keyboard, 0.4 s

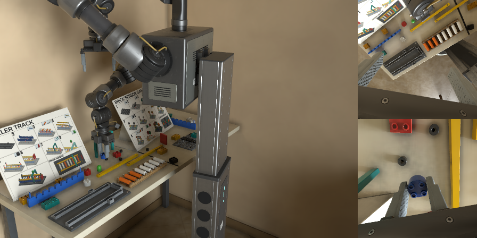R -359 803 1580, -1 100 1, 84 1 -54, 30. L -330 344 1478, 0 100 0, 99 0 13, 110. Base. Camera 855, 1 36 93, 100 -2 0

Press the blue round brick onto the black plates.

R> d79 r24 w50 e1 x30
